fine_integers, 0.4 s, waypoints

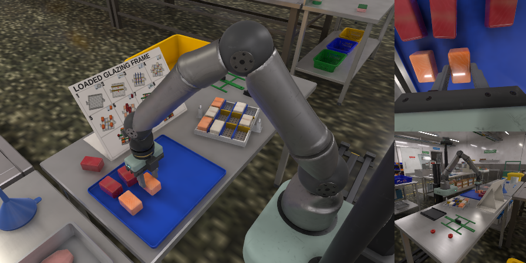R 479 207 60, 0 0 -100, -5 -100 0, 41. Base. Camera -8 547 749, 48 -58 -65, -78 -63 -1
47875,20734,6048,-31389,747,-28,4096,0,0,0

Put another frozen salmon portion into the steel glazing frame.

47672,17445,10756,-31385,947,-38,3907,0,0,0
